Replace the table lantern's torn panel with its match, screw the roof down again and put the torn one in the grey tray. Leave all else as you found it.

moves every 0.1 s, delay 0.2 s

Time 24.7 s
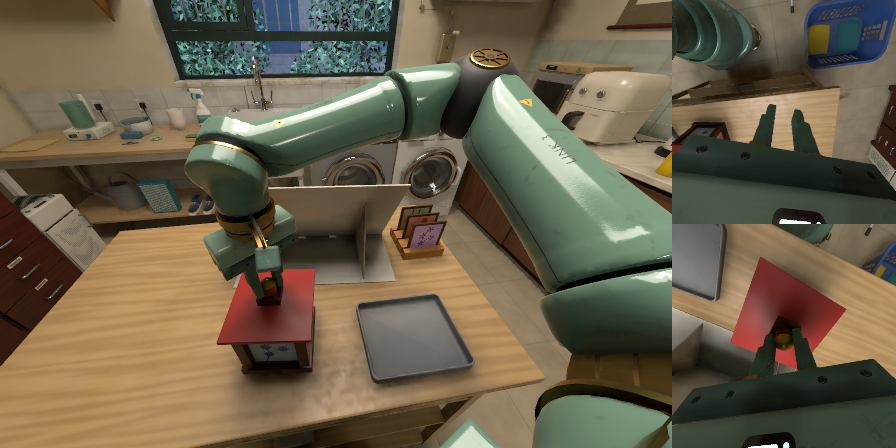C538 R471583311500600500433500425027e540515329 L394561243501600500402500520024e373531177 E469538

R500499500500498500500
hold
hold
hold
R501500499500523500500
R501500499500546500500
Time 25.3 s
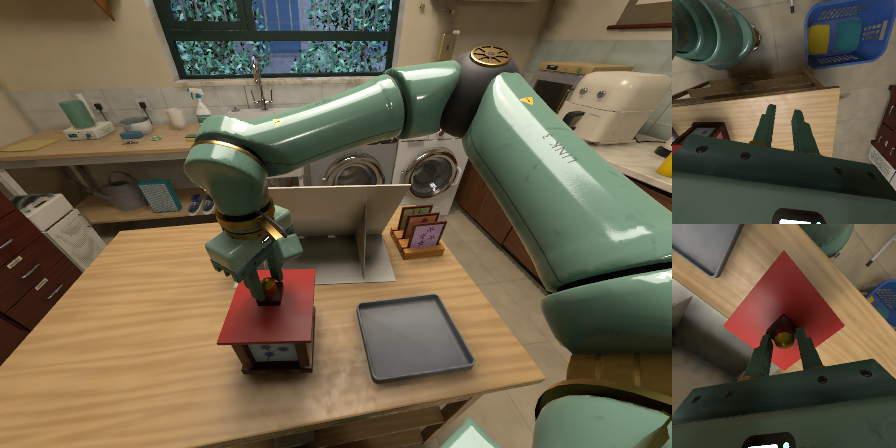C538 R471583311501600500450500414033e540514328 L394561243501600500402501520024e374531177 E469538

R501500500500555500500
R500499500501556500500
R500499500501556500500
R500500499500556500500
R501500499500557500500
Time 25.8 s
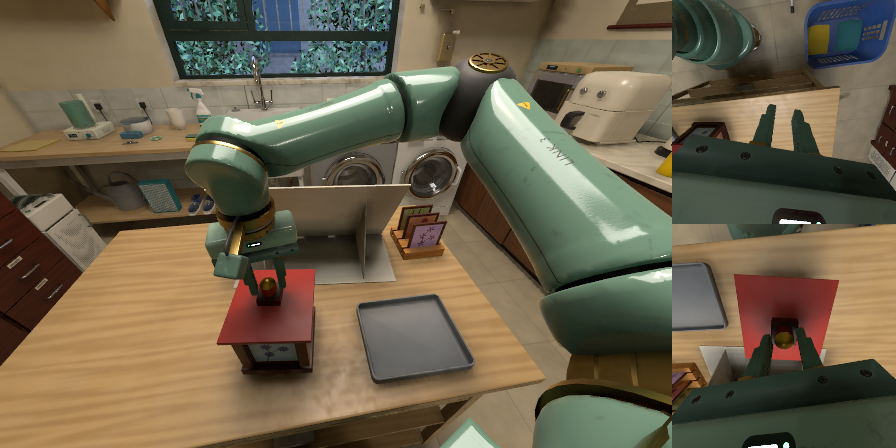C538 R471583311500600500402500479033e540516329 L394561243501600500402501520024e374531177 E469538

R500499500500557500500
R500499500500556500500
R500500500500555500500
R501500499500556500500
R501500500501556500500
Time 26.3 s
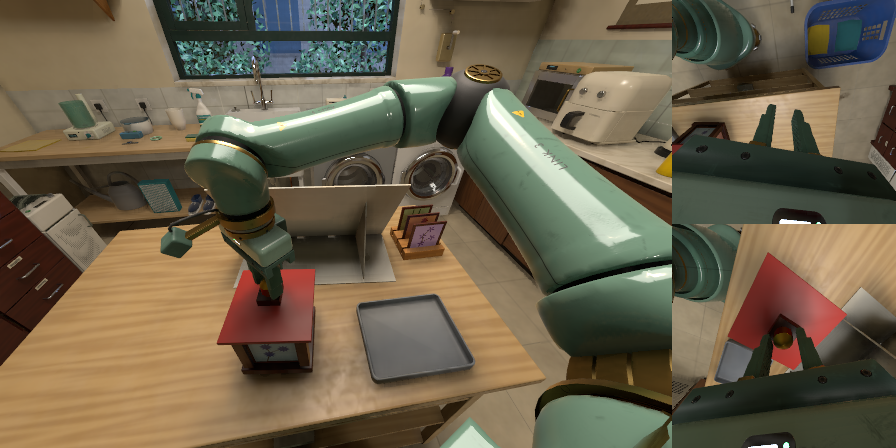C538 R471583311500600500432501573033e540518330 L394561243501600500402501520024e374531177 E469538

R500500500501556500500
R500499500500556500500
R501499500500556500500
R501500499500556500500
R500500499500556500500
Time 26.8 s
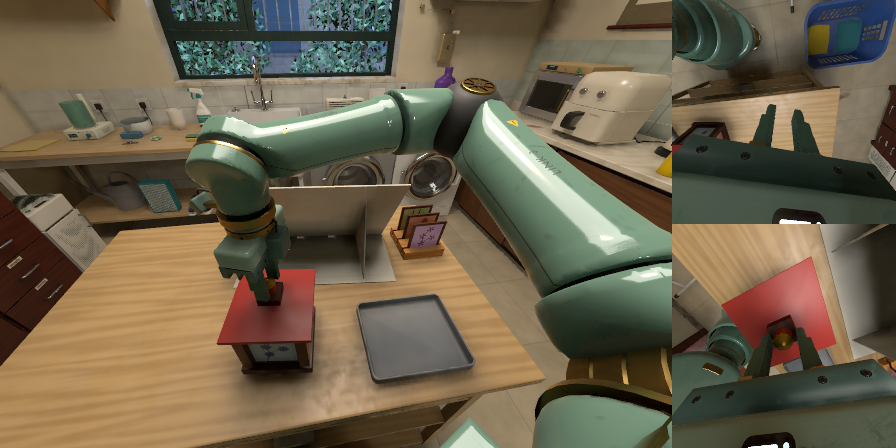C538 R471583311500600500528500596033e540522331 L394561243501600500402501520024e374531177 E469538

R500499499500556500500
R500499500500556500500
R500500500500556500500
R501500500500556499500
R500499500500556499500
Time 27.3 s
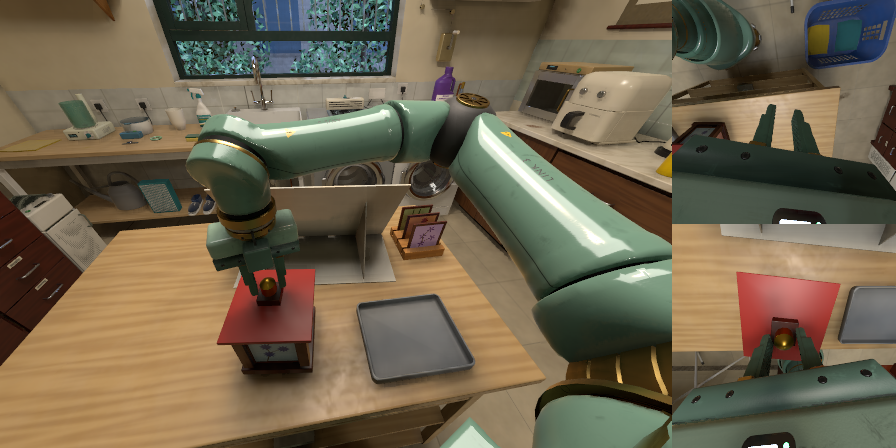C538 R471583311499600500597501526033e541526332 L394561243501600500402501520024e374531177 E469538

R500500499500556500500
R500500499500556500500e499507501
R501500500500556500500
R500499500500552500500
R501500499500533500500
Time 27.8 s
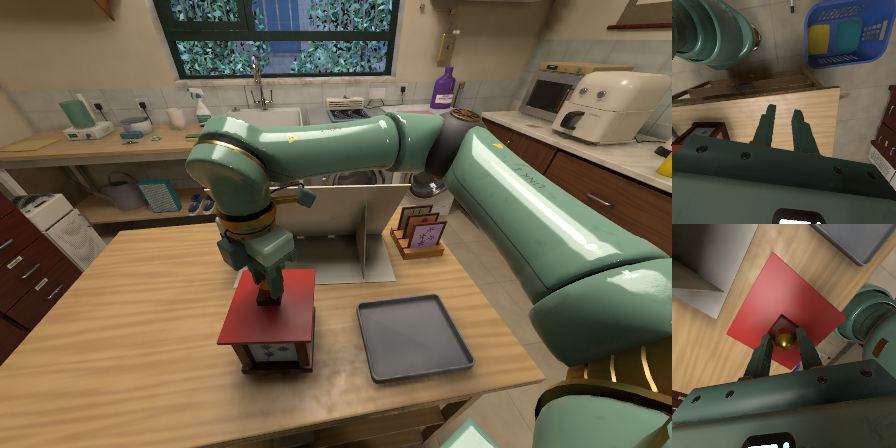C538 R471583311500600500572500430033e540531333 L394561243501600500402501520024e374531177 E469538

hold
R501500500500502499500
R500499500500500499466
hold
hold
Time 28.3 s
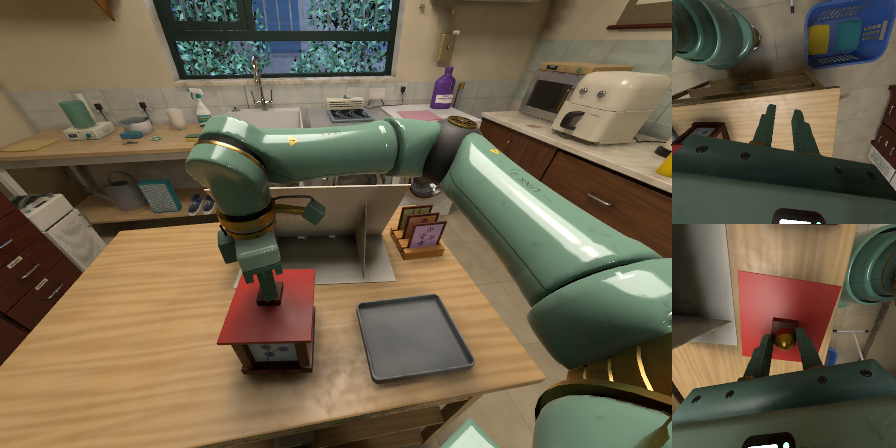C538 R471583311500600500538500408033e540533333 L394561243501600500402501520024e374531177 E469538

hold
hold
hold
R500499501500477501500
R500499501500454501500
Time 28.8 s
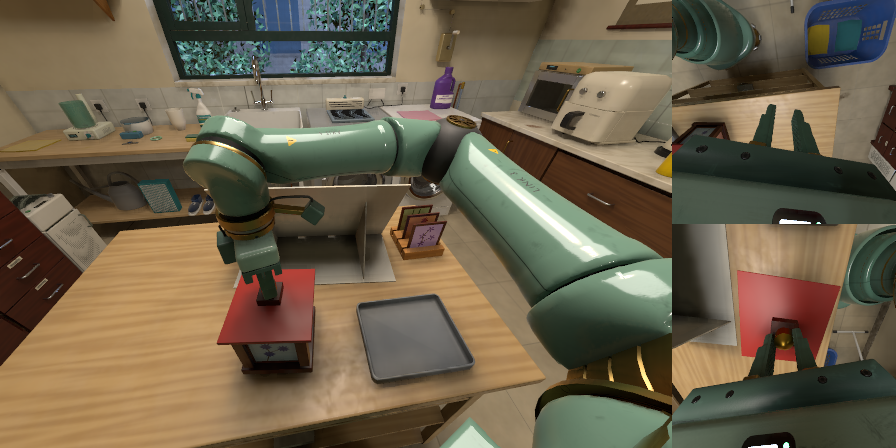C538 R471583311501600500539500408025e539533333 L394561243501600500402501520024e374531177 E469538

R500499501500444500500
R500499500500444500500
R500500500500443500500
R500500500500443500500
R500500500500444500500
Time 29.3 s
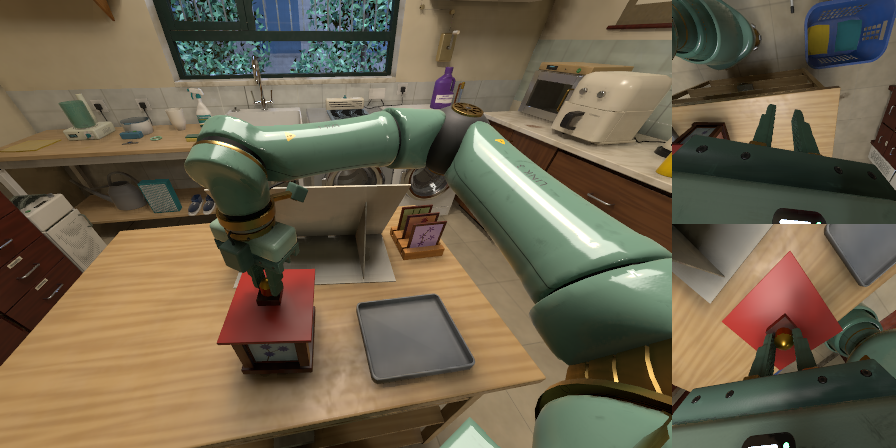C538 R471583311500600500594500467025e540529333 L394561243501600500402501520024e374531177 E469538

R500500500500444500500
R501500500500444501500
R501500500500444501500
R501500500500444500500
R501500500500444500500
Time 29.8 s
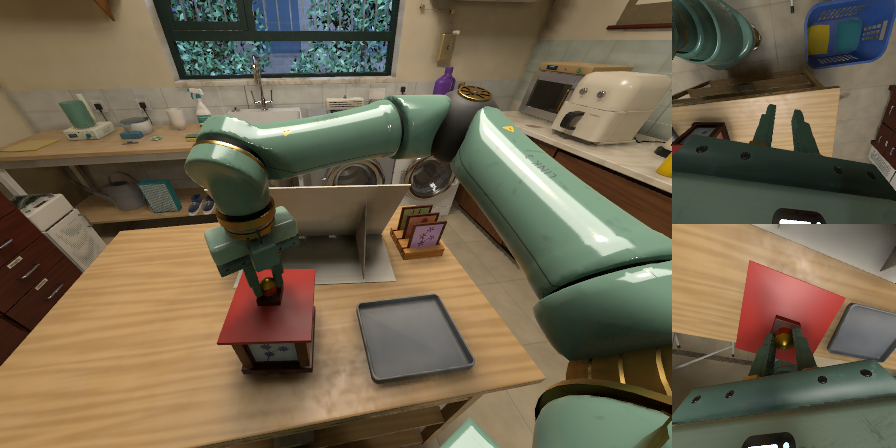C538 R471583311500600500577500564025e540524332 L394561243501600500402501520024e374531177 E469538

R501500500500444500500
R501500500500444500500
R501500500500444500500
R501500501500444500500
R501500501500444500500
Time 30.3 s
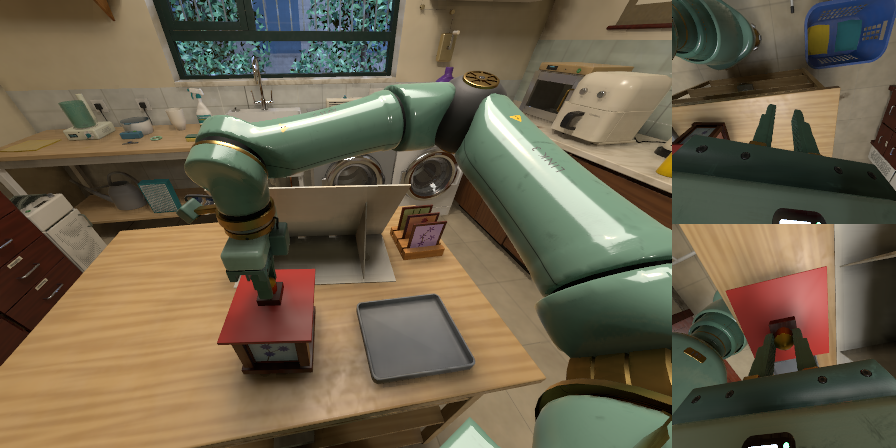C538 R471583311500600500485500599025e540520331 L394561243501600500402501520024e374531177 E469538

R501500501500444500500
R501500501500444500500
R501500501500444500500
R501500501500444500500
R501500501500444500500
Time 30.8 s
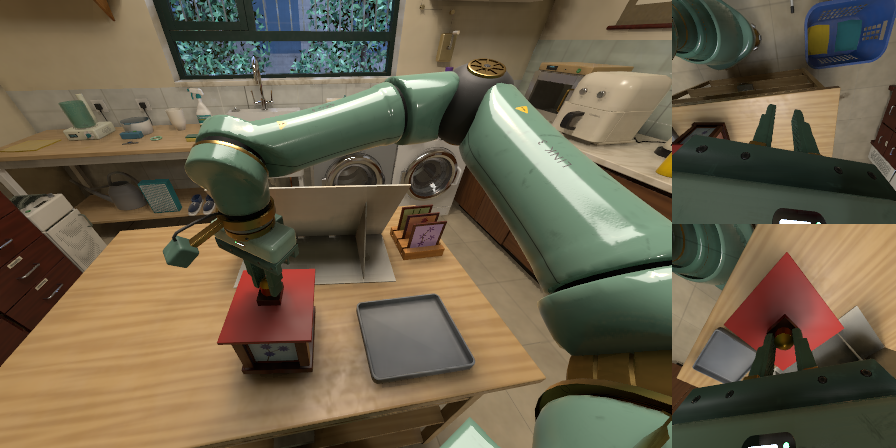C538 R471583311500600500407500538025e540517330 L394561243501600500402501520024e374531177 E469538

R500500501500444500500
R500500501500444500500
R500500501500443500500
R500500501500447500514
R500500501500467500509
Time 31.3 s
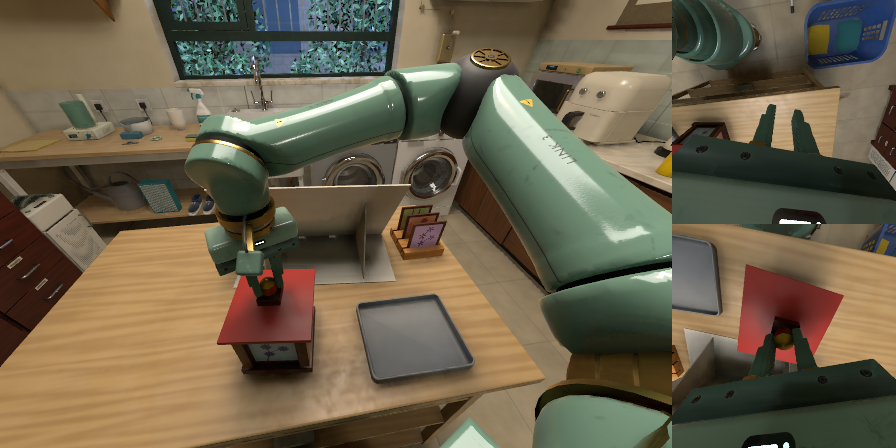C538 R471583311500600500420500440025e540515329 L394561243501600500402501520024e374531177 E469538

R500500500500488500500
hold
hold
hold
R501499500500523500500
